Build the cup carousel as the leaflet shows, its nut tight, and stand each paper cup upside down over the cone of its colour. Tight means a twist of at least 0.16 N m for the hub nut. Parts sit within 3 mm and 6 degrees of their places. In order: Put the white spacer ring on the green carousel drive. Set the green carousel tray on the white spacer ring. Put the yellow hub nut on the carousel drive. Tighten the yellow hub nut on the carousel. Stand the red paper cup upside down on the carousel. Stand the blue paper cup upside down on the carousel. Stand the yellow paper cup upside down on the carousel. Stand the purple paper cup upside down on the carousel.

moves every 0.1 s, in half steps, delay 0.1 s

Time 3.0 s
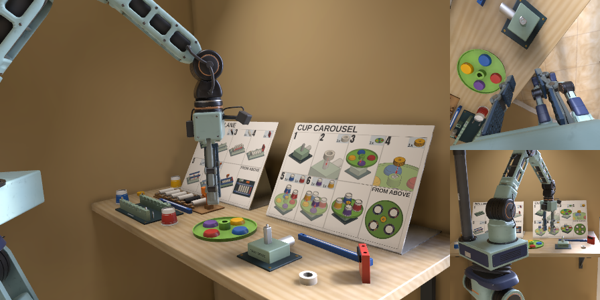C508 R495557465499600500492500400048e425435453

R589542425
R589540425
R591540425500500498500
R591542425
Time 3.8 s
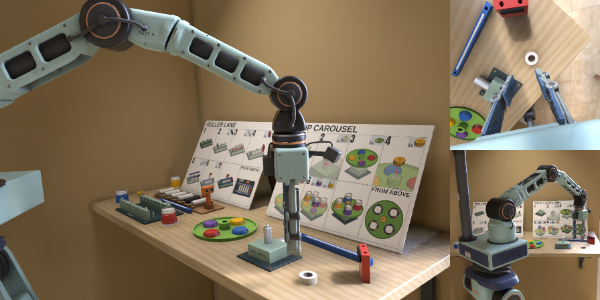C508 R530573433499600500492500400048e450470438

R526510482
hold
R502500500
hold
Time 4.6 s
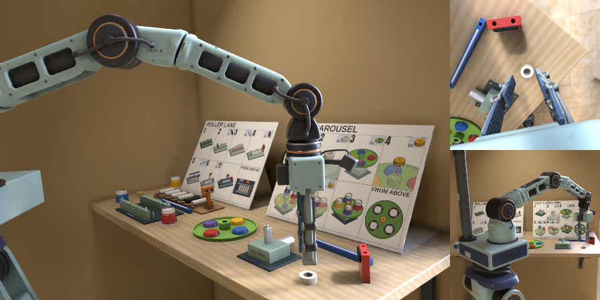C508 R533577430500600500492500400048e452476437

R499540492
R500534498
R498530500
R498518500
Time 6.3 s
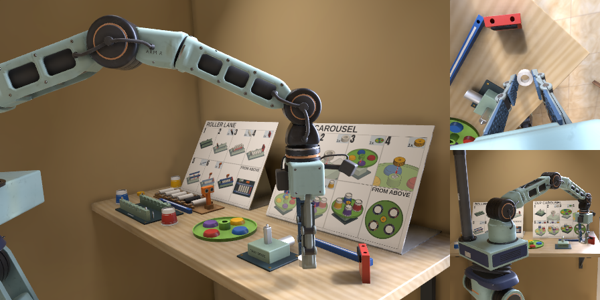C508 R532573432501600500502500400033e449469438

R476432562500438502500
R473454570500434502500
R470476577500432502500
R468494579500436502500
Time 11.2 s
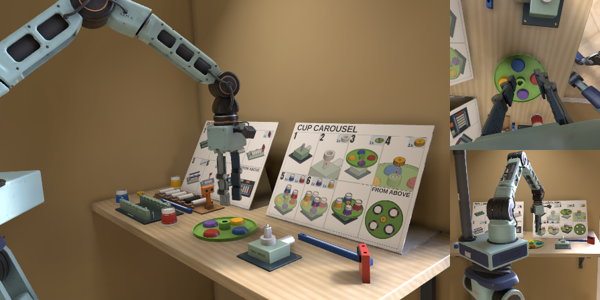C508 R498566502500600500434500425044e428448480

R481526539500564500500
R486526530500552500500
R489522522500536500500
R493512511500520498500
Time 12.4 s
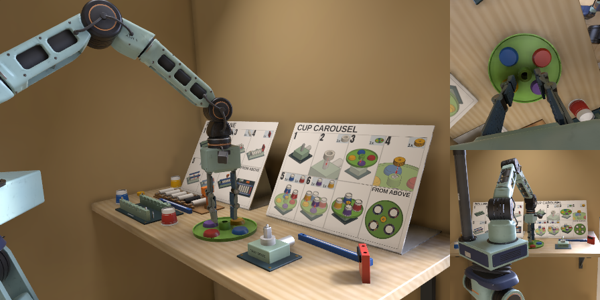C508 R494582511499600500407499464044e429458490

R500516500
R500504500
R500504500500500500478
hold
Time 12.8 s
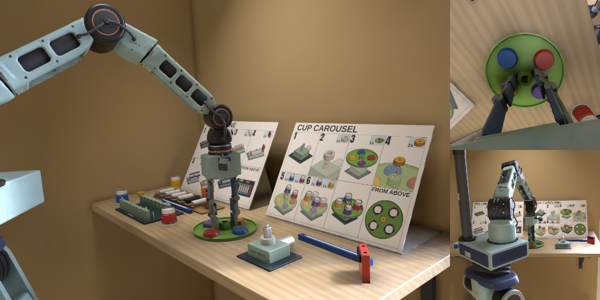C508 R494584511500600500407500464043e430459490

hold
hold
hold
hold
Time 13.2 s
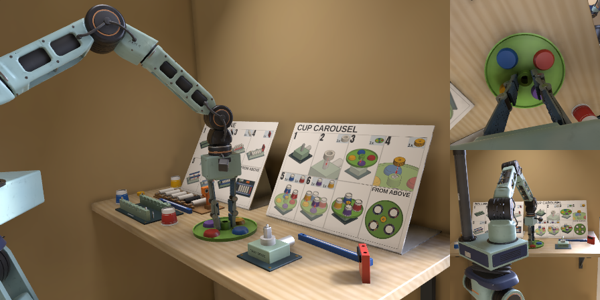C508 R494585511500600500407500464030e430459490

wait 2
R500472500
R502444498500496500500
R508430487500482500500
R513432474500466500500
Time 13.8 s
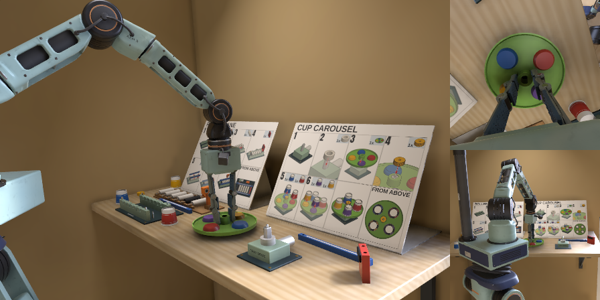C508 R494577511500600500408500462030e428453488

R519442463500450502500
R521456459500438502500
R524468454500434500500
R524472452502434500500
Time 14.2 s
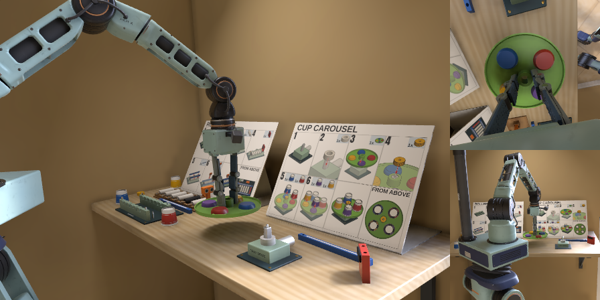C508 R498565502500600500431500428030e429447478

R524476450502434502500
R529480446500434500500
R530488441500434500500
R532492435500434500500
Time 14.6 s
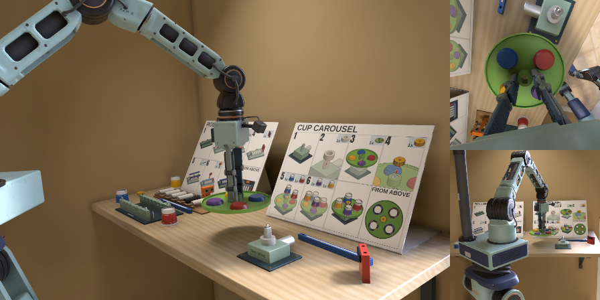C508 R504561491500600500474500403030e432446468

R533496429500434500500
R533500429502434500500
R533504433502434500500
R532506439500434500500
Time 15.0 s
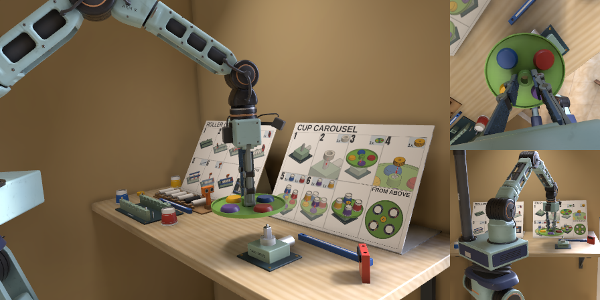C508 R511560475500600500524500403030e437448456

R528508442500434500500
R525508448500438498500
R519508459500448498500
R513506476500464500500
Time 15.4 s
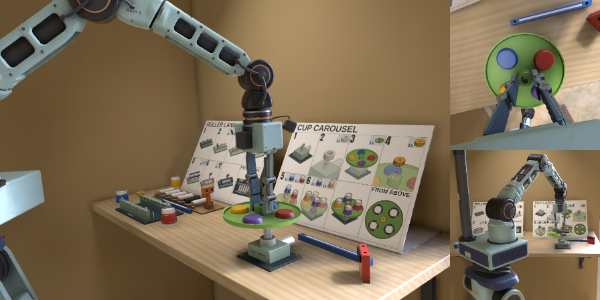C508 R517562463500600500567500425030e441452447

R507502489500482500500
R501500496
hold
hold
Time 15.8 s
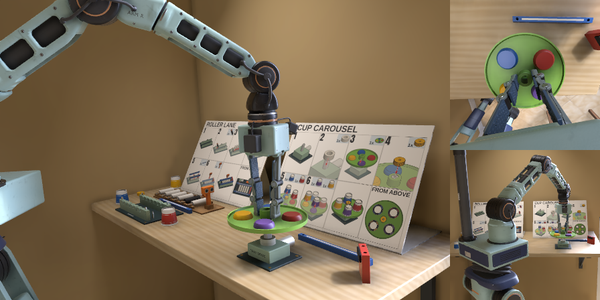C508 R518563460500600500575500434030e441453446

R500510500
R500520500
R500522500
R498518500
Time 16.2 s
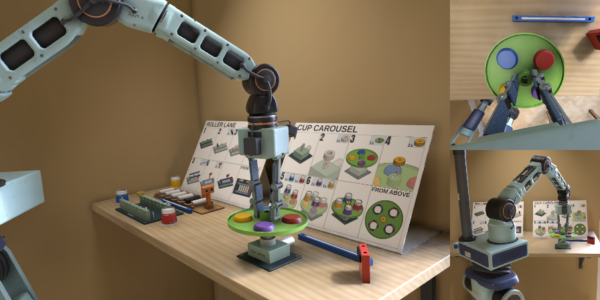C508 R518565460500600500575500434030e442454446

R498514500500498500500
R500512500
hold
hold
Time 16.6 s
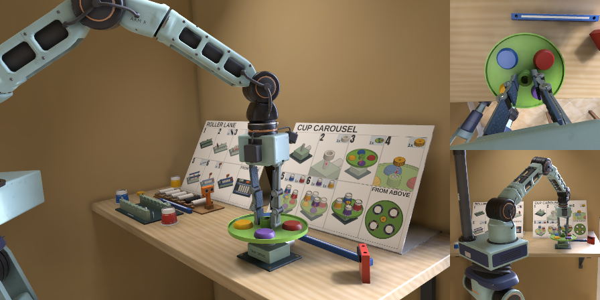C508 R518569460500600500576500435030e443456446

hold
R500510502
R500522500
R500522500
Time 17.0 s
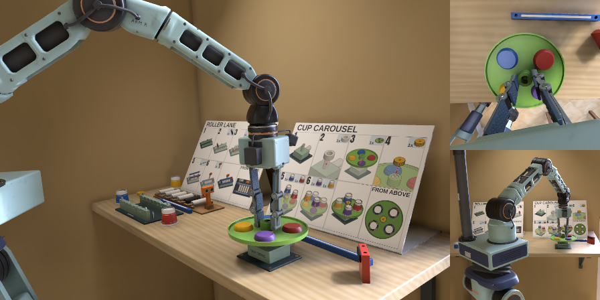C508 R518571460500600500576500435030e444457446

R500516500500500500513
hold
hold
R500500500
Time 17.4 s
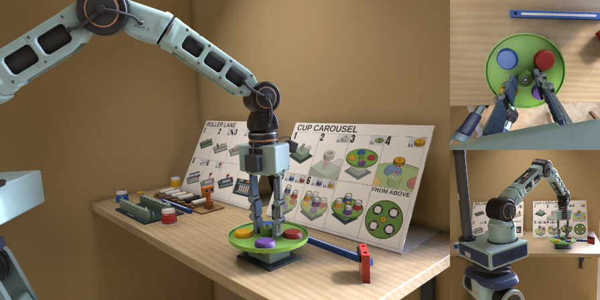C508 R518573460500600500576500435042e444458446

hold
hold
R500502500500500500490
R500502500500500500490
R500502500500500500490
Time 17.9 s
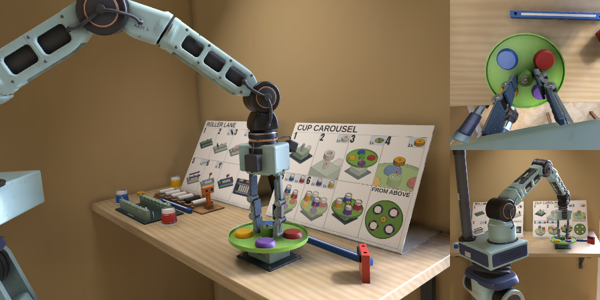C508 R518573460500600500576500435039e444458446

R500500500500500500489
hold
hold
hold
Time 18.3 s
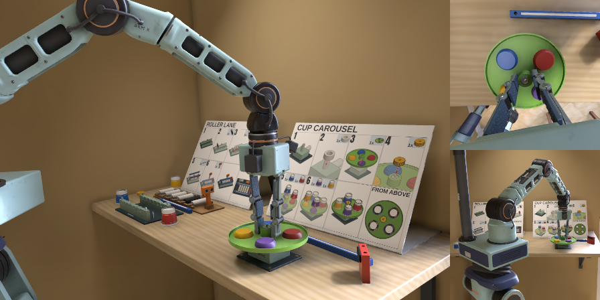C508 R518573460500600500576500435030e444458446

hold
R500498500500496500490
R500498500500490500500
R500498500502488500500
R500500500
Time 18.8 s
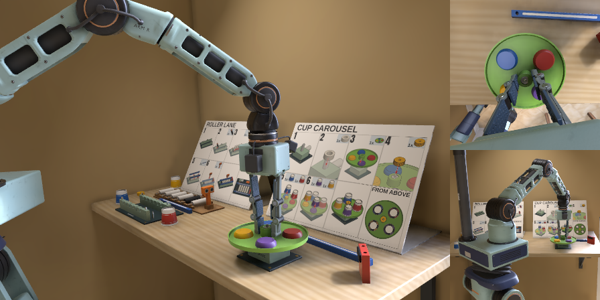C508 R518573460500600500579500438030e444458445

R500500500500498500513
hold
hold
hold
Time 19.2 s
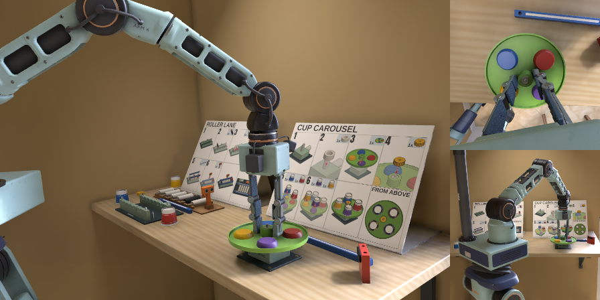C508 R518573460500600500580500440042e444458445

hold
hold
R500474500
R498444502
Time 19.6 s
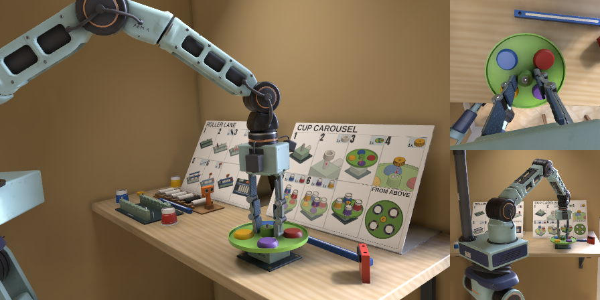C508 R518571460500600500580500440043e444457445

R482424519
R461422540
R440442561
R423470573
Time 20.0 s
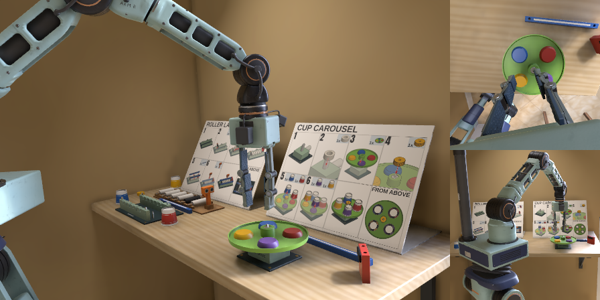C508 R510556468501600500580500440043e435445448

R416490580
R418498580
R416500582
R418502580
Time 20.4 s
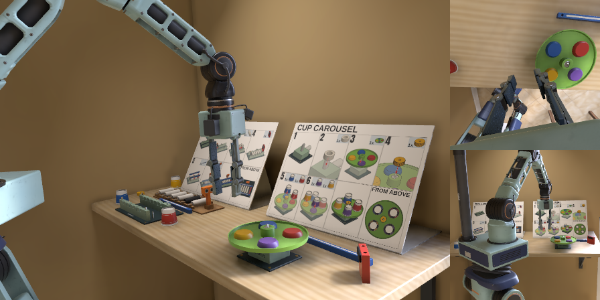C508 R492555486501600500580499440043e426436456

R425502573
R436504561
R454504545
R470504528
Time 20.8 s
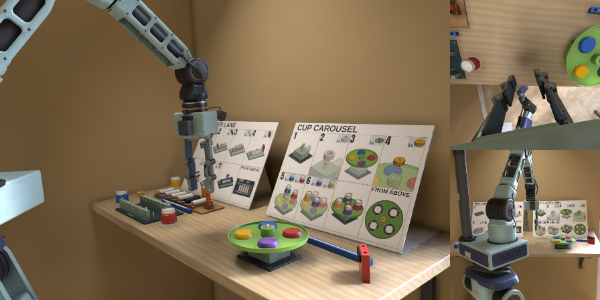C508 R478555500501600500580499440043e420432462

R486502514
hold
hold
hold
